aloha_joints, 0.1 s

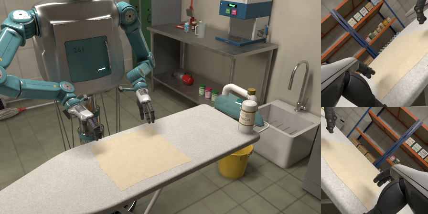R joints 64 40 -119 123 -17 -77 108, 388 -120 922, 34 6 -94, 93 16 34, 86, tips 15 -4 124, 21 97 125, 4 97 125. L joints -5 27 -34 123 -17 -53 42, 393 135 921, 34 -6 -94, -92 16 -34, 94, tips 15 8 124, 21 -102 126, 4 -101 125. Torso joints 425. Camera 1356 -431 1564, -74 49 -46, 56 83 0
[-0.090, 0.468, -0.601, 2.146, -0.305, -0.922, 0.731, 0.98, 0.015, 0.008, 0.124, 0.021, -0.102, 0.126, 0.004, -0.101, 0.125, 1.122, 0.696, -2.069, 2.150, -0.297, -1.352, 1.894, 0.89, 0.015, -0.004, 0.124, 0.021, 0.097, 0.125, 0.004, 0.097, 0.125, 0.425]

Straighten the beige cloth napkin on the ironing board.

[-0.107, 0.450, -0.599, 2.070, -0.343, -0.847, 0.755, 0.96, 0.015, 0.007, 0.124, 0.021, -0.102, 0.126, 0.004, -0.100, 0.125, 1.090, 0.672, -2.087, 2.076, -0.335, -1.320, 1.934, 0.89, 0.015, -0.004, 0.124, 0.021, 0.097, 0.125, 0.004, 0.098, 0.125, 0.425]
